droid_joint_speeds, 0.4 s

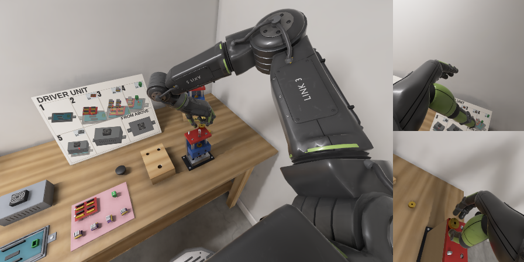R joints 117 25 -130 93 -81 105 -21, 468 -262 187, -3 -13 -99, -24 -96 13, 30, tips 15 24 124, 24 69 125, 6 69 125, -10 40 66, -21 39 59. L joints 104 56 -33 127 66 -93 106, 398 194 608, 65 -64 -41, -76 -54 -37, 96, tips 15 12 123, 21 -106 124, 4 -106 125, -13 -107 122, -28 -104 102. Torso joints 473. Base. Head -29 45. Camera 95 -38 584, 62 -34 -71, -48 -88 0

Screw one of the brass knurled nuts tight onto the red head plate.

[0.11, 0.18, -0.05, 0.55, -0.58, -0.31, -0.45, 0.95, 0.000, 0.019, 0.003, -0.002, -0.010, 0.001, 0.000, -0.011, 0.000, 0.000, 0.000, 0.000, 0.000, 0.000, 0.000, -0.01, 0.00, 0.00, -0.01, 0.00, 0.01, -0.01, 0.00, 0.000, 0.000, 0.000, 0.000, 0.000, 0.000, 0.000, 0.000, 0.000, 0.000, 0.000, 0.000, 0.000, 0.000, 0.000, 0.000, 0.000, 0.000, 0.000, 0.00, 0.00]
